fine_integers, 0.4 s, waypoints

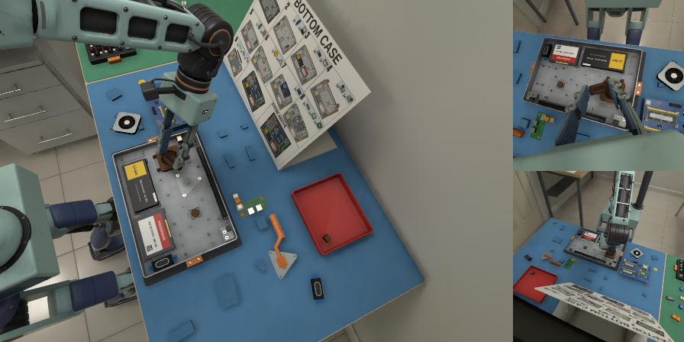R 431 21 80, -50 -21 -84, -39 92 0, 43. Camera 451 -280 632, 24 30 -92, 89 -45 8
43102,2140,8034,5116,-25305,1453,4315

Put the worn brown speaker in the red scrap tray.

49345,-3079,8010,-3489,-25652,-947,3847
